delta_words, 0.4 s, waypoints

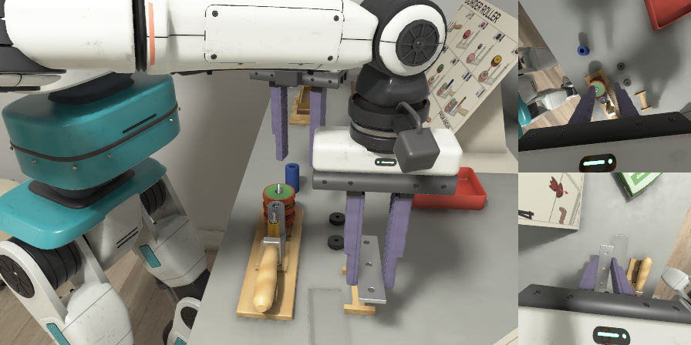R 108 349 376, 0 100 0, -99 0 15, 27. L 46 321 609, 0 100 1, 90 0 -44, 42. Base. Camera 1272, -2 50 87, 100 4 0

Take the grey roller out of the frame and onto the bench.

R right 1 tipaway 0 close 4 L left 37 down 22 near 43 ccw 17 B500500500
